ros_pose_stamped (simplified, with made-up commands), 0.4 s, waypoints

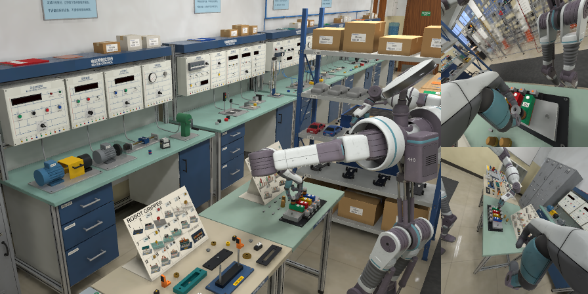R 597 -401 384, 0 0 -100, 17 99 0, 22, tips 24 29 133, 25 88 135, 9 54 92. L 492 209 114, 0 -1 -100, 35 94 -1, 8, tips 19 -37 153, 25 -77 155, 9 -54 87. Base. Camera -1104 1653 1169, 81 -49 -34, -52 -86 0
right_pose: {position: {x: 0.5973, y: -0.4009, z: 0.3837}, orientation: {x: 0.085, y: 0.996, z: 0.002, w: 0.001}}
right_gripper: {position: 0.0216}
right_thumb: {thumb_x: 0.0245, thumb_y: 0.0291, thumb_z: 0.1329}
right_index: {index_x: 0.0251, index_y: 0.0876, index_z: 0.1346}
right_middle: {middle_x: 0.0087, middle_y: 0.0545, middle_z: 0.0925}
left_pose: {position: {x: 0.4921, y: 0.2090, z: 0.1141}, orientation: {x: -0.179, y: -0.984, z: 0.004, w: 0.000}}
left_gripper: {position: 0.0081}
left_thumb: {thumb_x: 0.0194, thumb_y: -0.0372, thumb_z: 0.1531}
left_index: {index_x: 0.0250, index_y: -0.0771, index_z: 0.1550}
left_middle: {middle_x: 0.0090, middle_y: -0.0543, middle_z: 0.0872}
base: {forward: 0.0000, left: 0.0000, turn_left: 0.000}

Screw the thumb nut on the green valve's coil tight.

right_pose: {position: {x: 0.5976, y: -0.4008, z: 0.3837}, orientation: {x: 0.085, y: 0.996, z: 0.002, w: 0.001}}
right_gripper: {position: 0.0219}
right_thumb: {thumb_x: 0.0245, thumb_y: 0.0290, thumb_z: 0.1328}
right_index: {index_x: 0.0250, index_y: 0.0876, index_z: 0.1345}
right_middle: {middle_x: 0.0087, middle_y: 0.0538, middle_z: 0.0922}
left_pose: {position: {x: 0.4925, y: 0.2090, z: 0.1138}, orientation: {x: -0.179, y: -0.984, z: 0.004, w: 0.000}}
left_gripper: {position: 0.0000}
left_thumb: {thumb_x: 0.0153, thumb_y: -0.0565, thumb_z: 0.1500}
left_index: {index_x: 0.0315, index_y: -0.0591, index_z: 0.1501}
left_middle: {middle_x: 0.0090, middle_y: -0.0543, middle_z: 0.0869}
base: {forward: 0.0001, left: 0.0000, turn_left: 0.000}
